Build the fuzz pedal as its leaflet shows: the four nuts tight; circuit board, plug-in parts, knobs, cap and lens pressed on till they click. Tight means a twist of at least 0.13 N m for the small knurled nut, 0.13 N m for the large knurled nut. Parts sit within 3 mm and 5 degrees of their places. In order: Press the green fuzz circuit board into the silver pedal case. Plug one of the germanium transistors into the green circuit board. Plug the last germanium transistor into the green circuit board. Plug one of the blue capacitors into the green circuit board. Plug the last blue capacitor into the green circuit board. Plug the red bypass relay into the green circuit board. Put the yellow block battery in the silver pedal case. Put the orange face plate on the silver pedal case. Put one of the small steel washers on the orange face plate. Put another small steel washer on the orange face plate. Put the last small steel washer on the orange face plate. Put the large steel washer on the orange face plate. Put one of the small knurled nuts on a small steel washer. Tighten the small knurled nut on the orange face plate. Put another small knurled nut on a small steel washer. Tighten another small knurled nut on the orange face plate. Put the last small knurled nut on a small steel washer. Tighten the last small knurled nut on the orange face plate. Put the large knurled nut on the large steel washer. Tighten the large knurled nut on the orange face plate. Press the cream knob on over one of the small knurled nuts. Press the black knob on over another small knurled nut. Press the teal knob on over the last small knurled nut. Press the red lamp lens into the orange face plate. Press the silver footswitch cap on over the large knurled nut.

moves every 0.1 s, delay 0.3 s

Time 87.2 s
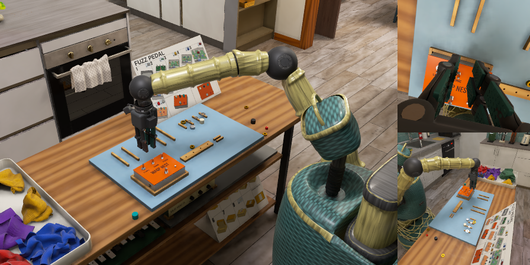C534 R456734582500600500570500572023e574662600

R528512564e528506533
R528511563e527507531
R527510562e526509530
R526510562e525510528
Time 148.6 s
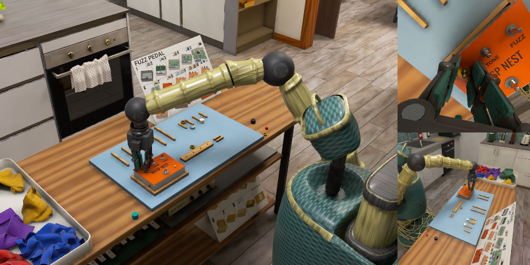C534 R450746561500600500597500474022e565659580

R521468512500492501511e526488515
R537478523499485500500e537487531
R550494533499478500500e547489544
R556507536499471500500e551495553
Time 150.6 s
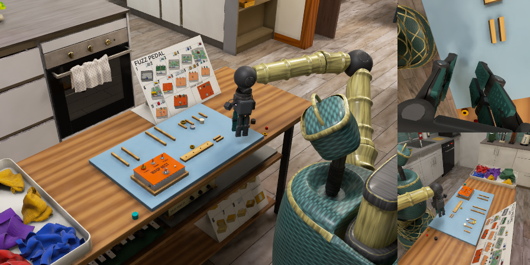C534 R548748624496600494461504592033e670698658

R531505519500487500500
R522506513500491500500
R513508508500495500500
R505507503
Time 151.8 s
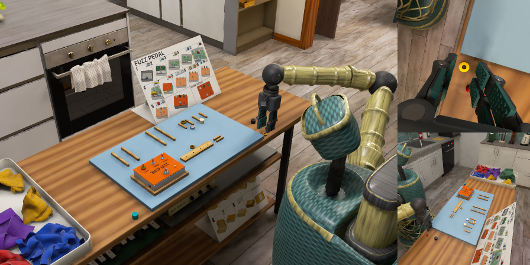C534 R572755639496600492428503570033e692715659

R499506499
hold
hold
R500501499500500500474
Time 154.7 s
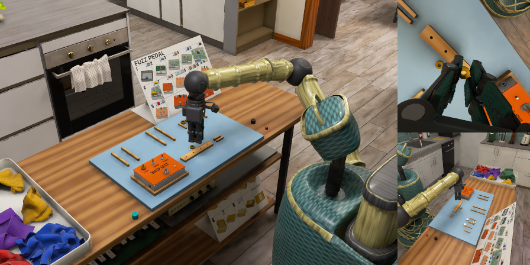C534 R492739592500600497491497400015e595701653

R467498481501481501500e466503481
R474499485501487501500e474502484
R483502490501492501500
R490506495500496500500
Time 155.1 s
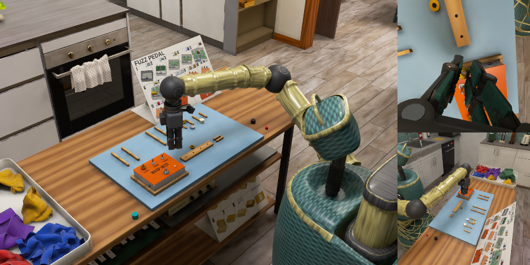C534 R475738581501600499531499405015e575703643

R496505499500498500500
hold
hold
hold
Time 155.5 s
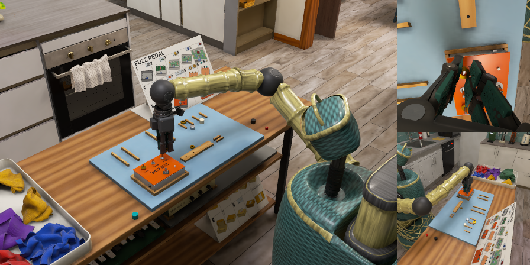C534 R470739578501600500538500408015e570704640

R496500498
R493500496
R492500496
R494501497
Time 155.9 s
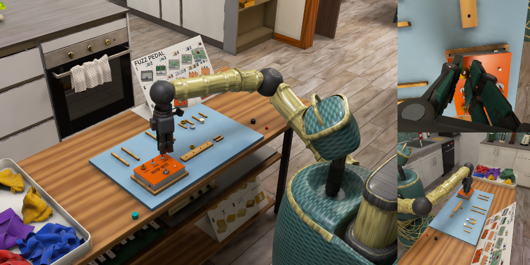C534 R469739578500600500538500408015e570704640

R497503498
R499506499
R500508500
R500510501
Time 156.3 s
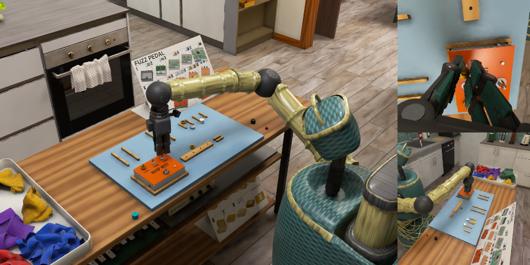C534 R467740577500600500538500408015e567704638

R500511500e499508504
R500510500500504500500
R500506500500523500500
R500503499500543501500e506486496
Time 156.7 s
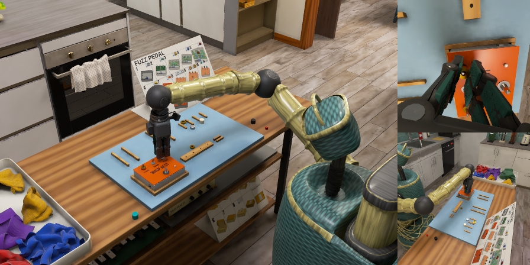C534 R466744577500600500538500408015e567705639

R500501499500552501500
R500501499500554500500e506481493
R500501499500555500500
R500501499500555500500e507479490
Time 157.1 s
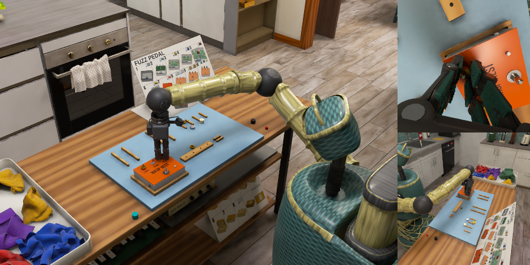C534 R466745577499600500487500401015e569701638

R500501499500554500500
R500501499500554500500e506479488
R500501499500555500500
R500501499500556500500e506476484
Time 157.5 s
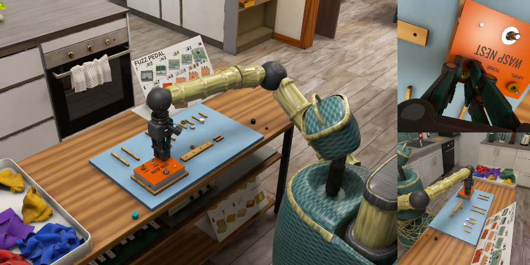C534 R466746577500600500419500442015e573692634

R500501499500557500500
R500501499500557500500e506475481
R500501499500557499500
R500501499500557499500e505475477
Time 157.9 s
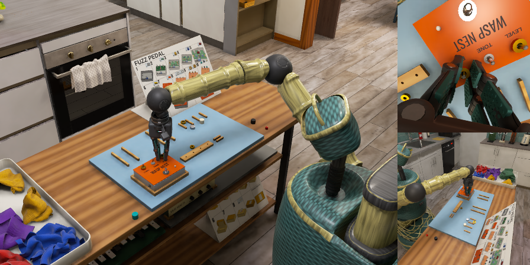C534 R466746577499600500402499521015e576681627

R500501499500557500500
R500501499500558500500e505474471
R500501499501560499500e504475468
R500501499501560499500
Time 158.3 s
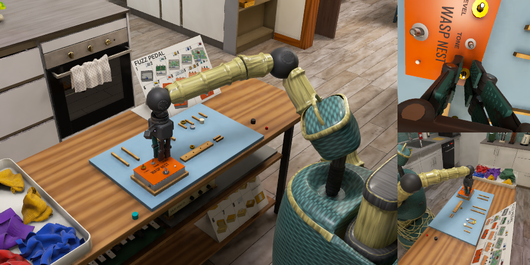C534 R466746577500600499451500587015e578670618

R500501499500560500500e503475463
R500501499501560500500
R500501499501559500500e500478458
R500501499501560500500
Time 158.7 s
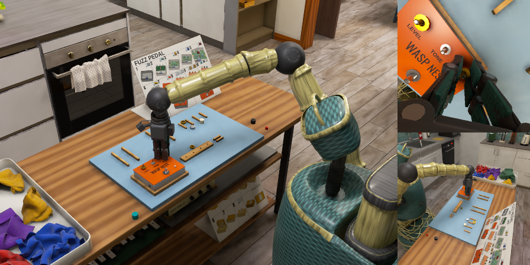C534 R466746577500600499538501592015e580660604

R500501499500560500500
R500501499500560499500e497486452
R500501499500558499500
R500501499501537500500
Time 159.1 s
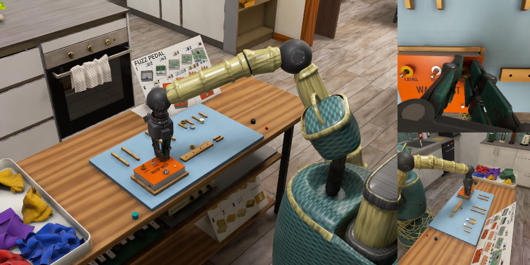C534 R466746577500600500592500539015e581653590

R500501499501514500500
hold
hold
R500501499500499500514
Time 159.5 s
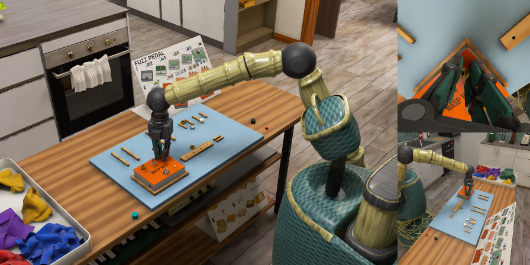C534 R466746577500600500596500473015e580648571

R500501499500494500507
R500500499500473499500e502505526
R500499500500452499500
R500500502500442500500
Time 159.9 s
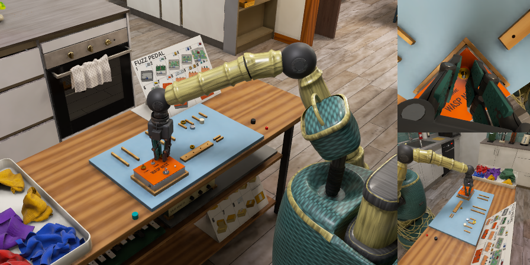C534 R466746577500600500597500474027e580648571

R500500500500440500500e503517549
R500500499500440500500
R500500501499441500500
R500500499500441500500e498523542
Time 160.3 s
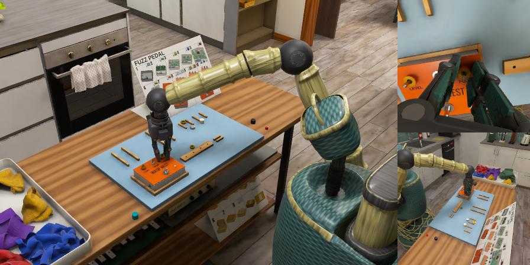C534 R467746577500600501585500552022e581653590

R500500500500441500500
R499501500500440500500e495526536
R500500499500441500500
R500500500500442500500e494527530
